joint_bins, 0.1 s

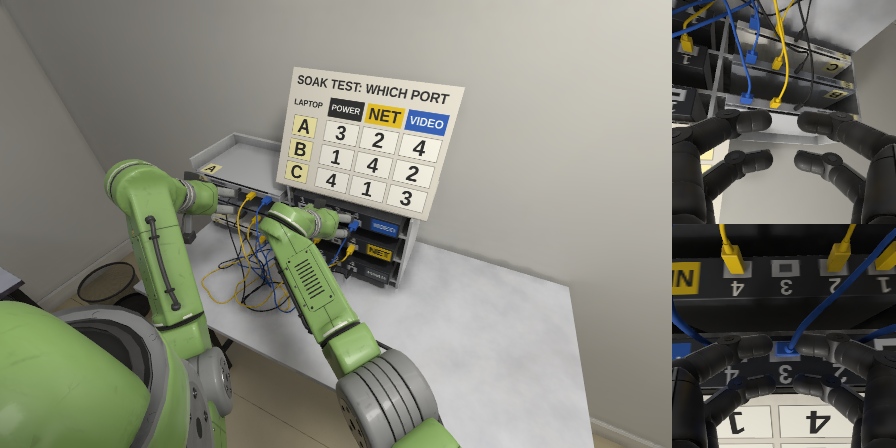R joints -55 42 34 30 -20 -86 -10, 630 284 1039, 83 0 -56, 0 100 0, 15, tips 18 -16 131, 18 16 131, -18 15 131, -18 -15 130. L joints 48 -15 82 73 59 -116 -69, 494 523 1110, 70 25 -66, -34 94 0, 18, tips 18 17 130, 18 -17 130, -18 -16 131, -18 17 131. Torso joints 676. Base. Head 25 41. Camera 109 39 1531, 68 31 -66, 42 -91 0

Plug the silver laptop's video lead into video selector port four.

128 128 128 128 128 128 128 30 128 129 128 128 128 128 128 127 128 128 129 128 128 128 128 128 128 128 128 35 128 128 128 128 128 128 128 128 128 128 128 128 128 128 128 128 128 128
